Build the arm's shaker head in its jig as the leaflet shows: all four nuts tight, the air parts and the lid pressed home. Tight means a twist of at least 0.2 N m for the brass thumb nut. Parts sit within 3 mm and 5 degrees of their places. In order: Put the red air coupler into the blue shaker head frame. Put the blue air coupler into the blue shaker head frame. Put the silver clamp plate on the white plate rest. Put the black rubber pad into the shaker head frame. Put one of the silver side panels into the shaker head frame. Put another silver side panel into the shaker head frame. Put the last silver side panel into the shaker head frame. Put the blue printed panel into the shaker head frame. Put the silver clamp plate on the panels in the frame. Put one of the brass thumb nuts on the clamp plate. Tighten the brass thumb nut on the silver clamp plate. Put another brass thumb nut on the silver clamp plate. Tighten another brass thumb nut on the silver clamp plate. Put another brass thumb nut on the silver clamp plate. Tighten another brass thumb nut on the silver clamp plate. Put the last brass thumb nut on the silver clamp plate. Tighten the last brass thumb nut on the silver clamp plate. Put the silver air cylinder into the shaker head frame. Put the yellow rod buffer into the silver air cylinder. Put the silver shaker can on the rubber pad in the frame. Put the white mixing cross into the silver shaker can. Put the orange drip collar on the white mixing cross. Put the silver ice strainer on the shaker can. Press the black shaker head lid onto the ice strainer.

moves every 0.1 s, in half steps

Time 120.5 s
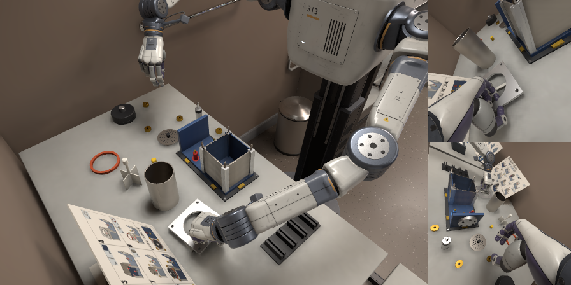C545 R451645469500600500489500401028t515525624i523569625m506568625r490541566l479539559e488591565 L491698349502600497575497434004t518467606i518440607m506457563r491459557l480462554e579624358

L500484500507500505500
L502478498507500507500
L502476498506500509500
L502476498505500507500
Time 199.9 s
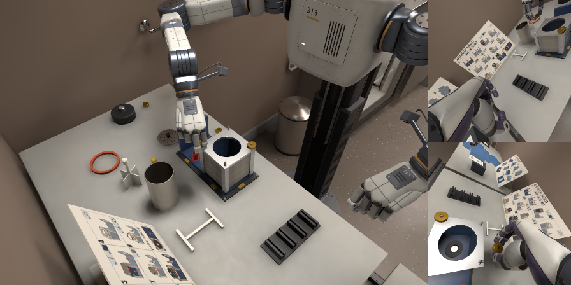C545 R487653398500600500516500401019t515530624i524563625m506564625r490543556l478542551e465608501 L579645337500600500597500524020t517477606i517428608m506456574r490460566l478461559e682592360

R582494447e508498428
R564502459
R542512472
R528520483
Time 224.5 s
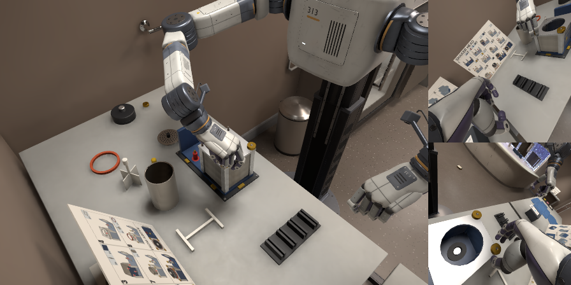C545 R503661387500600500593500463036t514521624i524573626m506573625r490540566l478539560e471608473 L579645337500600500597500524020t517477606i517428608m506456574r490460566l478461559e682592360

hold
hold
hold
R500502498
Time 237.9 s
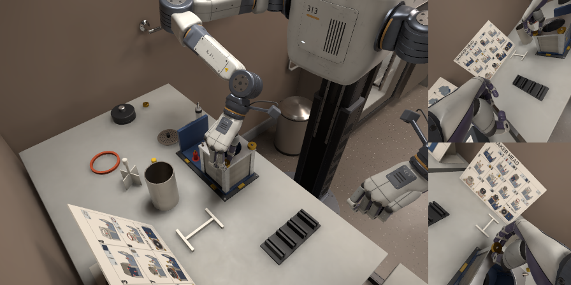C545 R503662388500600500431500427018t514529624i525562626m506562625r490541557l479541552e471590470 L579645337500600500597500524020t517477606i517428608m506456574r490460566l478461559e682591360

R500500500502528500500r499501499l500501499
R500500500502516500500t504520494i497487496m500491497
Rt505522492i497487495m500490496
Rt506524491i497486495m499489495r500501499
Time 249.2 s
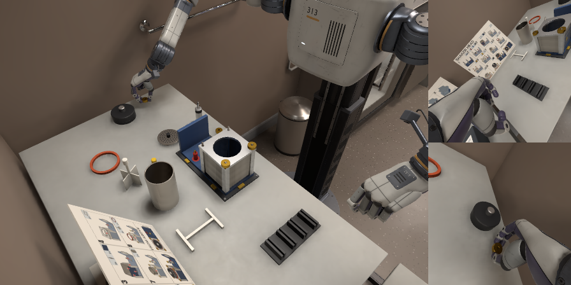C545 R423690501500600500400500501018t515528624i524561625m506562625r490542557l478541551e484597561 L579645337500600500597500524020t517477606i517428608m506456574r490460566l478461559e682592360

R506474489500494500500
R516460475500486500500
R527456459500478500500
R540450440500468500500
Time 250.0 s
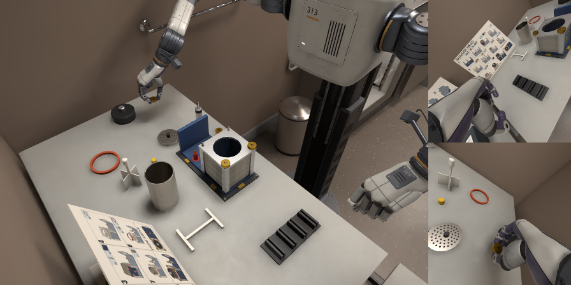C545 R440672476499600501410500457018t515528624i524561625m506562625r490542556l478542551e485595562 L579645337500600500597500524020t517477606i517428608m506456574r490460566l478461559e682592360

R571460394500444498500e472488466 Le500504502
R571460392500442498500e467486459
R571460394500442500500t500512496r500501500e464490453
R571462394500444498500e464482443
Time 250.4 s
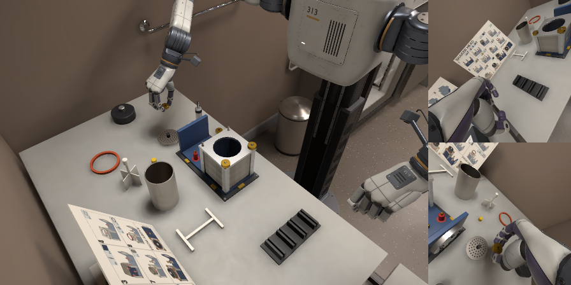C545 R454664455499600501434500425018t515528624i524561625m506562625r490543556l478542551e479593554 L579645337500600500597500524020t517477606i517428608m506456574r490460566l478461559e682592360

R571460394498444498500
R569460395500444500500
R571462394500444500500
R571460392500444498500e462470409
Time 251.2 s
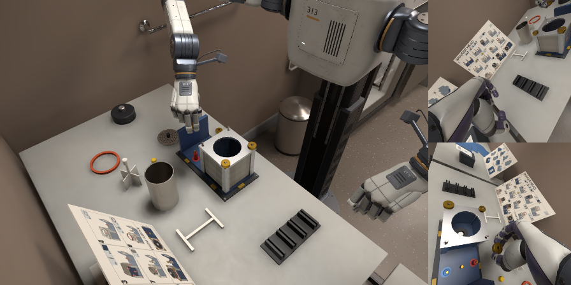C545 R481652414499600500503500400018t515528624i524561625m506562625r490543556l478542551e465584519 L579645337500600500597500524020t517477606i517428608m506456574r490460566l478461559e682592360

R537506445500470498500
R524516463500480500500
R514522477500488500500
R507518491
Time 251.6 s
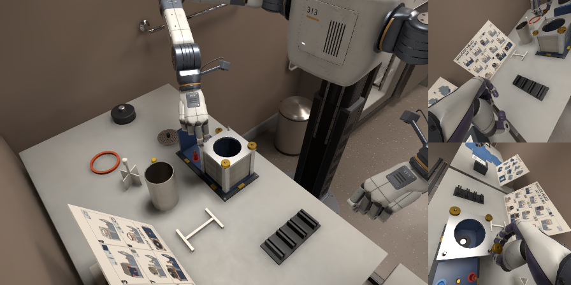C545 R486655407500600501516501401018t515528624i524561625m506562625r490543556l478542551e464585509 L579645337500600500597500524020t517477606i517428608m506456574r490460566l478461559e682592360

R502512498
R500506502498500500500
R500504502
R500502500
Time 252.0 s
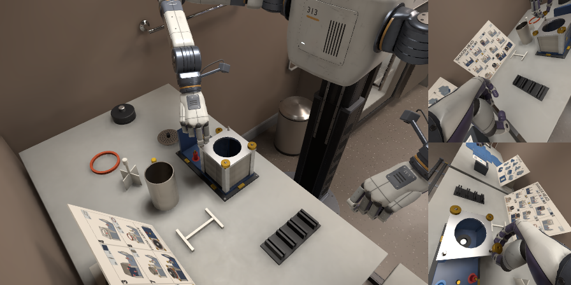C545 R486656407500600500516500401018t515528624i524561625m506562625r490543556l478542551e464586508 L579645337500600500597500524020t517477606i517428608m506456574r490460566l478461559e682592360

hold
hold
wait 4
R500508502
R503514504
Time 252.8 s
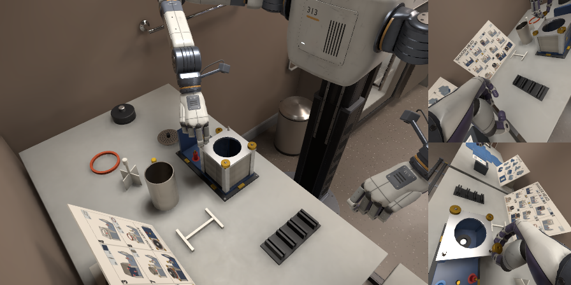C545 R486657407500600500516500401018t515528624i524561625m506562625r490543556l478542551e464586508 L579645337500600500597500524020t517477606i517428608m506456574r490460566l478461559e682592360

R503518504
R500514500
R500510500
R500504500
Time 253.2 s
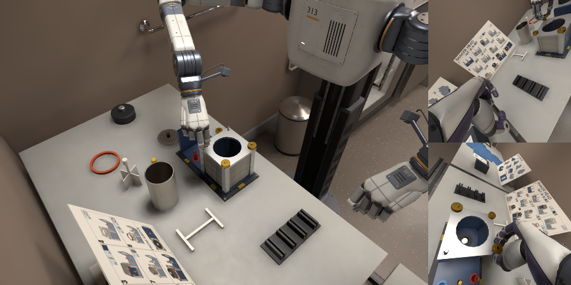C545 R486660407500600500516500401018t515528624i524561625m506562626r490543556l478542551e464588508 L579645337500600500597500524020t517477606i517428608m506456574r490460566l478461559e682592360

hold
hold
R500506500
R500512500500504500500
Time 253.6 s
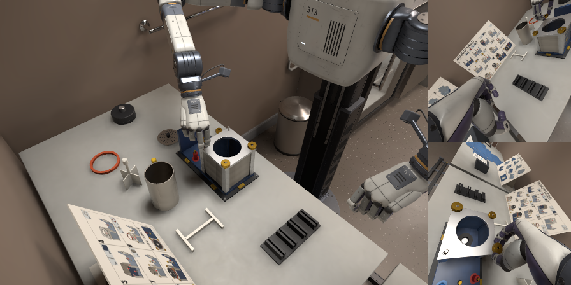C545 R486660408500600500516500401018t514528624i524561625m506562626r490543556l478542551e464588508 L579645337500600500597500524020t517477606i517428608m506456574r490460566l478461559e682592360

R502512500502526500500
R502506502502552500500
R502502502500572500500
R500502500500584500500t502512498m500492497
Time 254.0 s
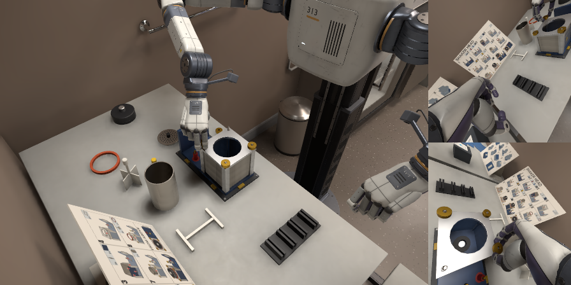C545 R487661407500600500486500401018t513529623i524561625m506562626r490543556l478542551e464590507 L579645337500600500597500524020t517477606i517428608m506456574r490460566l478461559e682592360

R500502500500590500500
R500502500500592500500
R502502500500592502500
R502502500500592502500e510518417
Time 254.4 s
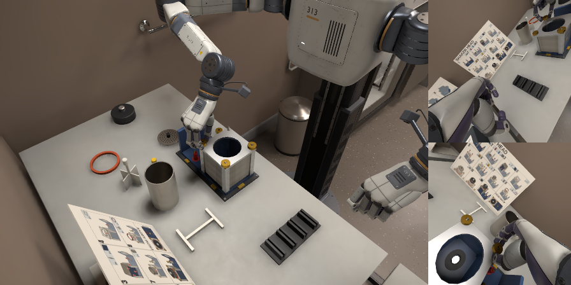C545 R486661407500600500430500428018t513529624i524561625m506562626r490543556l478542551e464596497 L579645337500600500597500524020t517477606i517428608m506456574r490460566l478461559e682592360

R502502498502590500500
R502502498502590500500e518516416
R502502500502572500500
R502502500502538502500t504512497
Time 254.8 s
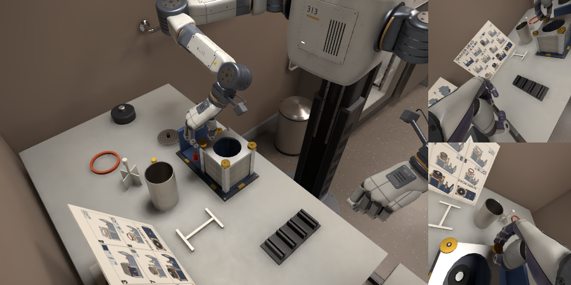C545 R486661407500600499402500479018t513528624i524561625m506562626r490543556l478542551e467599482 L578645337500600500597500524020t517477606i517428608m506456574r490460566l478461559e682592360

hold
R504502499502502500500
hold
hold
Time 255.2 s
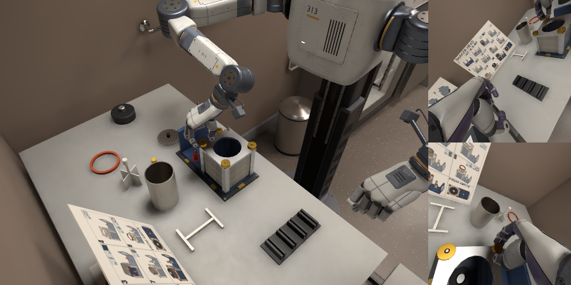C545 R486661407499600500401499484018t514529624i524561625m506562626r490543556l478542551e467599480 L578645337500600500597500524020t517477606i517428608m506456574r490460566l478461559e682592360

Rt503509498i499496499m499494498
Rt501503499i500499499m500498499
Rt500499500i500501500m500501500
Rt500497500i500503500m501503500
Rt500495500i500505500m500505500
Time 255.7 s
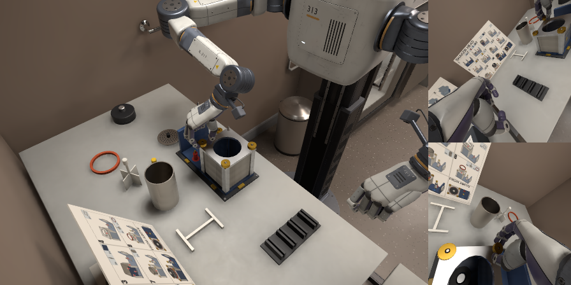C545 R486661407499600500401499484022t514527624i524563625m506565626r490543556l478542551e468599480 L579645337500600500597500524020t517477606i517428608m506456574r490460566l478461559e682592360

Rt501491500i500510500m500510499r500498503l500498504
Rt501495500i500508500m500509499r500497504l500499503
R498500500t501498500m500505499r500499505l501498506
Ri500501500m500500501r500500503l501499502
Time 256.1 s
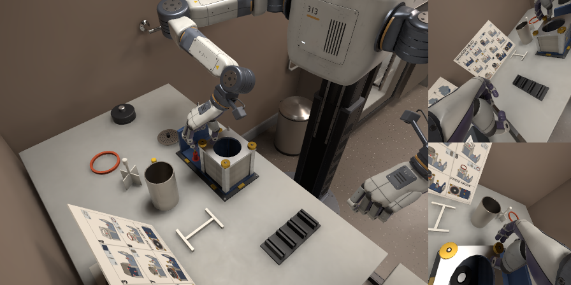C545 R487662407500600500401500484037t514520624i524572625m506574625r490541559l478540554e468599480 L579645337500600500597500524020t517477606i517428608m506456574r490460566l478461559e682592360

Rm500498500r500500502l500500502
R498500500500498500500r500500502l500500502
R489502498500490500500r500500502
R481504495500480500500r500500502
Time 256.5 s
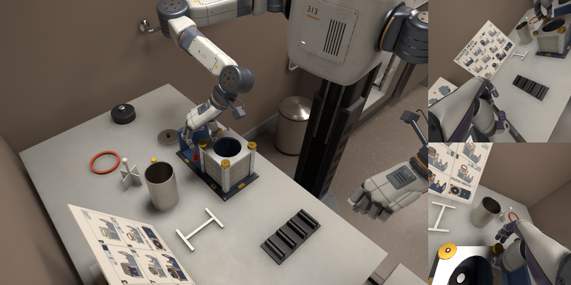C545 R486662407500600500402500481036t515521624i524572625m506572625r490541563l478540557e467599481 L579645337500600500597500524020t517477606i517428608m506456574r490460566l478461559e682592360

R479502483500472500500r500500502l501500502
R483500470500472500500r500500502
R476500466498472500500t501504500
R466500469498472500500t502508499e496488513
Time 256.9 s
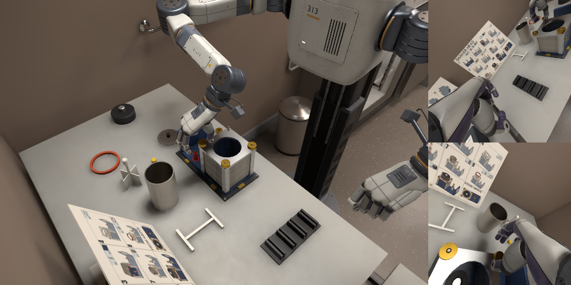C545 R483662402500600500407500463043t515514625i524572625m506572625r490541565l479539559e466598484 L579645337500600500597500524020t517477606i517428608m506456574r490460566l478461559e682592360

R461500486500472500500t500510499
R465500506500474500500t498510499r500499501
R479500522500472500500t496506499
R499500531498472500500t497502500
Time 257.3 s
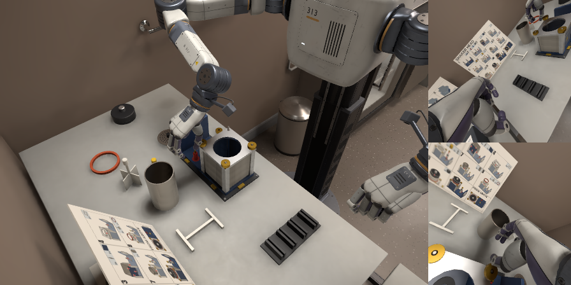C545 R476662402500600501416500446032t516525624i524572625m506572625r490540566l479539559e465596491 L578645337500600500597500524020t517477606i517428608m506456574r490460566l478461559e682593360

R519500529498472500500t499498500
R532500521500472500500t500495501
R540502509502472500500t501492501
R544502495500472500500t503490501
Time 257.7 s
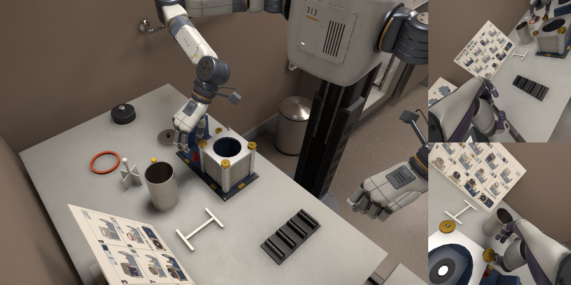C545 R480662406499600500428500431031t511526623i524572625m506572625r490540566l479540559e464596498 L578645337500600500597500524020t517477606i517428608m506456574r490460566l478461559e682593360

R537502479500472498500t504492501e502492486
R526500463500472498500t507495501
R506500454500474500500t508500501
R490500455500474500500t507505500
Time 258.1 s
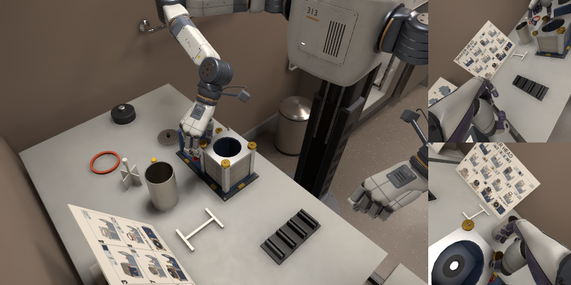C545 R486662401500600500443500418045t516512625i524572625m506572625r490540566l479540559e464595495 L579645337500600500597500524020t517477606i517428608m506456574r490460566l478461559e682593360

R474500468500474500500t503508500
R469498485498472500500t499508499
R473500507498472500500t496506500
R482502523500472500500t494503500
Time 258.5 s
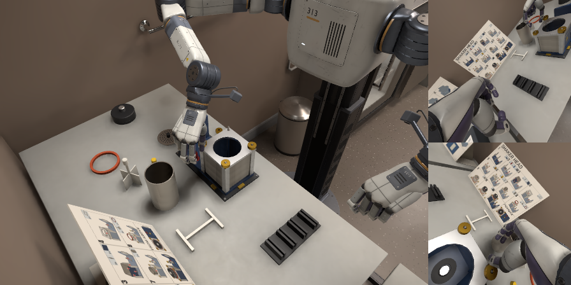C545 R481662397499600500460500409034t521524624i524572625m506572625r490540566l479540559e464594496 L579645337500600500597500524020t517477606i517428608m506456574r490460566l478461559e682593360

R496502535500474500500t494500500
R509502539500472500500t494495500
R526504534500472498500t496491501e500490533
R539504524502472498500t499487502
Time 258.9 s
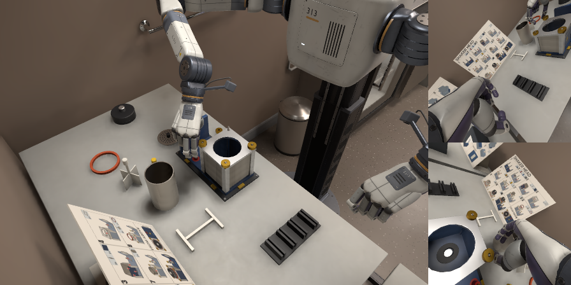C545 R481662402499600500475499403027t513530623i524572625m506572625r490540566l479540559e463592504 L578646337500600500597500524020t517477606i517428608m506456574r490460566l478461559e682593360

R545502504502472498500t503488502
R544500482500472500500t506492501
R530498462500472500500t506498500
R511500458500474500500t505503500
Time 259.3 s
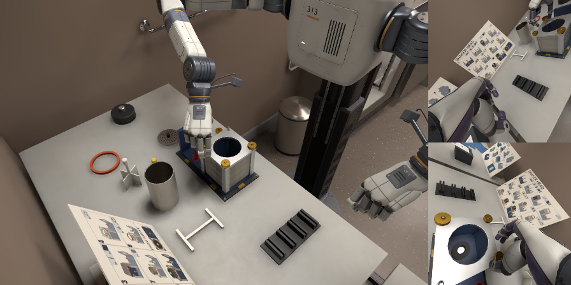C545 R489662403499600500495500400045t513512625i524572625m506572625r490540566l479540559e464591501 L579645338500600500597500524020t517477606i517428608m506456574r490460566l478461559e682592360

R495500460500474500500t503508500
R481500471500472500500t499511499
R472500489500472500500t495511499
R466500506498472500500t492508499
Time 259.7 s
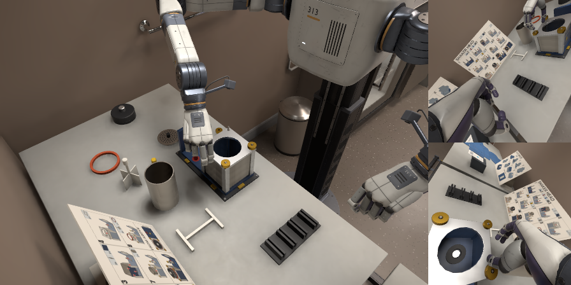C545 R488662396499600500516500401035t521522624i524572625m506572625r490540566l479540559e464591496 L579645337500600500597500524020t517477606i517428608m506456574r490460566l478461559e682592360

R475504529500472500500t493503500
R487502541500472498500t495499500
R505502544502472498500t497495501
R521502537502472500500t499493501
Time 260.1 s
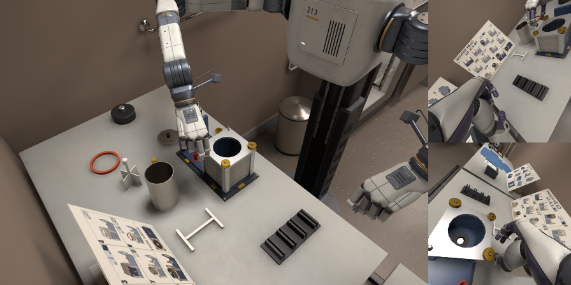C545 R484662401500600500532500405029t512529623i524572625m506572625r490540566l479540559e464593503 L578645337500600500597500524020t517477606i517428608m506456574r490460566l478461559e682592360

R536502522502472500500t503492501e499502506
R544502509500472500500t507495501
R545500488500472500500t509499501
R538500473502472498500t510505501
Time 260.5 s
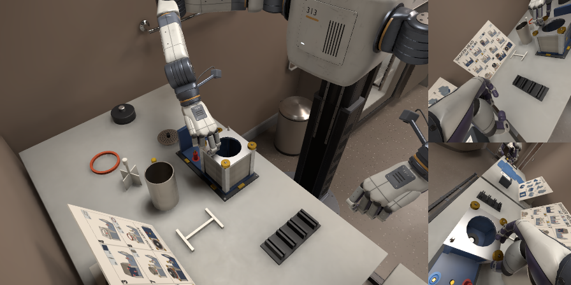C545 R491662405499600500552500415046t512511625i524572625m506572625r490540566l479540559e464594502 L578645338500600500597500524020t517477606i517428608m506456574r490460566l478461559e682593360

R522500464502472498500t507511500
R508500462500474500500t501515499
R498500474500484500500t497512499
Rt493508499
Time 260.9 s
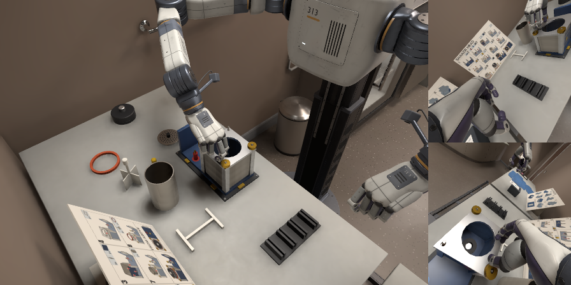C545 R494662399499600500565500424036t521521625i524572625m506572625r490540566l479540559e464597494 L579645337500600500597500524020t517477606i517428608m506456574r490460566l478461559e682593360

Rt496501500
Rt497497500
hold
R495500497500494500500t499496500
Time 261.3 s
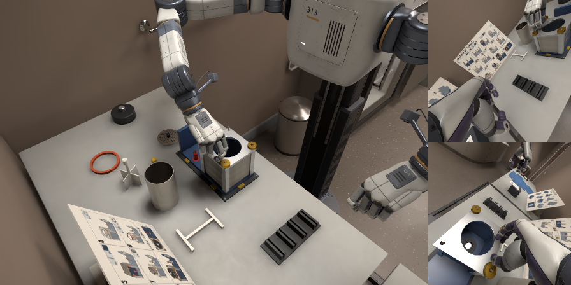C545 R494662399500600500566500425033t515524624i524572625m506572625r490540566l479540559e464597494 L579645337500600500597500524020t517477606i517428608m506456574r490460566l478461559e682593360

R481500497500484500500t500496500
R470500505500476500500t499496500
R467502522500472500500
R474502535500472500500t499493501e498504514
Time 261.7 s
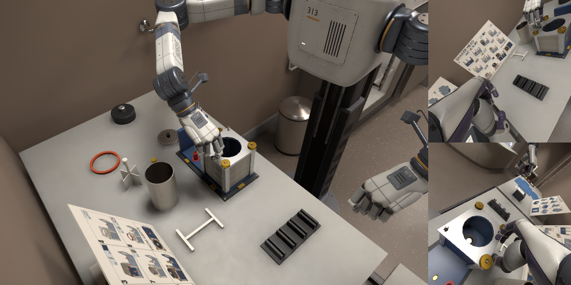C545 R490662399500600500576500435031t513526623i524572625m506572625r490540566l479540559e465600493 L579646337500600500597500524020t517477606i517428608m506456574r490460566l478461559e682593360

R487502545500472500500
R505502544502472500500t503492501
R525502536502472500500t505496501
R536500518500472500500t504500501
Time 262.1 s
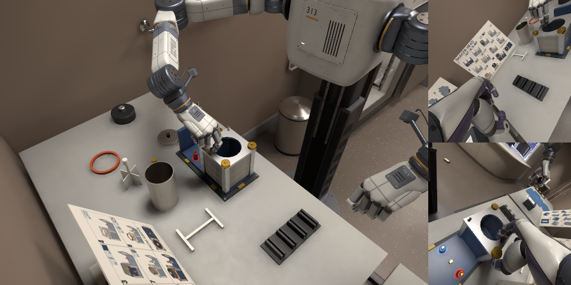C545 R489662407500600500586500449041t513517624i524572625m506572625r490540566l479540559e464600496 L578645337500600500597500524020t517477606i517428608m506456574r490460566l478461559e682593360

R541500501500472500500t503502500
R536500486500472500500t502505500
R526498475500474500500t499507499
R511498470500474500500t496510499e510498450
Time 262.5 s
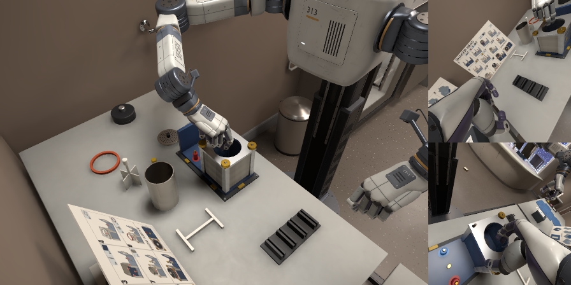C545 R496662407499600500594501466047t522511625i524572625m506572625r490540566l479540559e465602490 L578645337500600500597500524020t517477606i517428608m506456574r490460566l478461559e682593360

R497498468500472498500t493515499
R479498473500470500500t487518499
R467498483498470500500t483519499
R462500494498470500500t480514499
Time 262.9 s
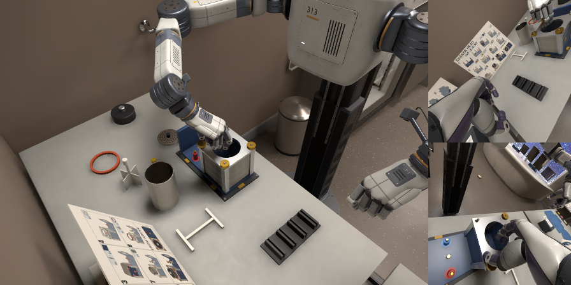C545 R493662405500600501599500486033t533525624i524572625m506572625r490540566l479540559e467602483 L579645338500600500597500524020t517477606i517428608m506456574r490460566l478461559e682593360

R467502508498470500500t476506498
R477502522500470500500t477498499
R493502530500470500500t478491501
R511500527500470500500t480485502e499490504
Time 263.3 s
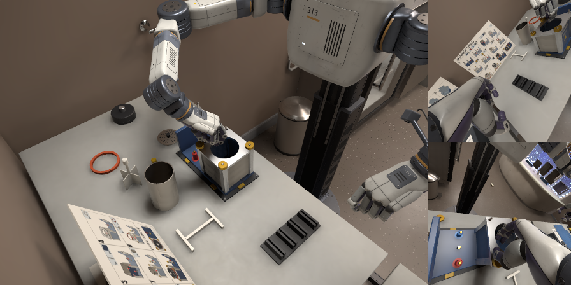C545 R490662410500600500600500506018t516539620i524573625m506572625r490540566l479540559e467602483 L579645337500600500597500524020t517477606i517428608m506456574r490460566l478461559e682593360

R523500518500470500500t484481502
R525500504500472502500t485478502
R528502487500472500500t490480501
R524502472500472500500t493483501
